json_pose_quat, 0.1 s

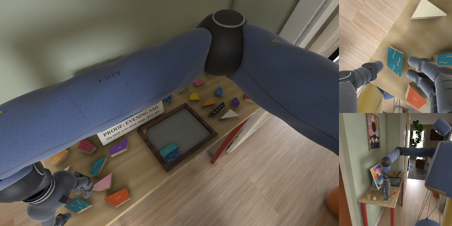R 454 434 49, 0 1 -100, 82 -57 0, 48, tips 0 -36 177, 15 35 178, -15 35 178. Base. Camera 308 216 629, 57 -21 -80, -26 -96 7
{"arm": {"position": [0.454, 0.434, 0.049], "rotation": [0.003, -0.887, -0.463, -0.001], "gripper": 0.048, "thumb": [0.000, -0.036, 0.177], "index": [0.015, 0.035, 0.178], "middle": [-0.015, 0.035, 0.178]}, "base": [0.000, 0.000, 0.000]}

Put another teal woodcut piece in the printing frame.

{"arm": {"position": [0.453, 0.433, 0.037], "gripper": 0.049, "thumb": [0.000, -0.037, 0.177]}}
